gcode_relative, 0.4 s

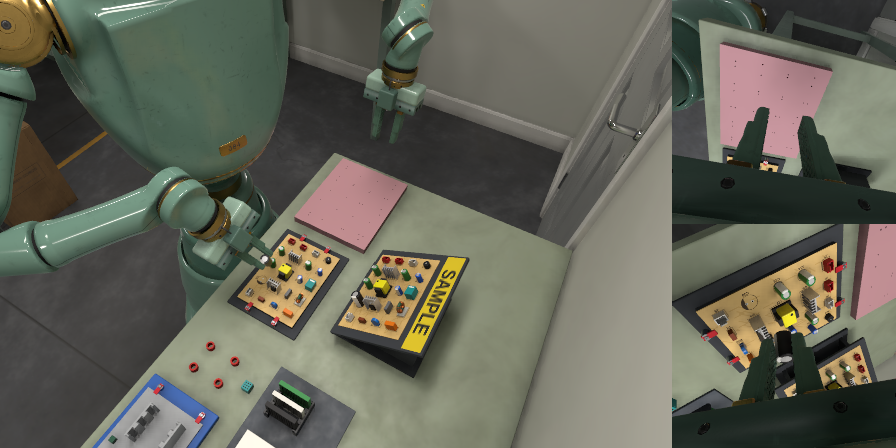R 339 -76 894, 27 43 -86, -29 89 36, 17. L 277 288 951, 4 -17 -98, 94 34 -2, 30. Base. Camera 779 -275 1585, -47 40 -79, 64 77 1

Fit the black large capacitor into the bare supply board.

T1 G91 G1 X-5.7 Y-6.7 Z-7.0 A-7.1 B-7.4 C7.8 S12.8
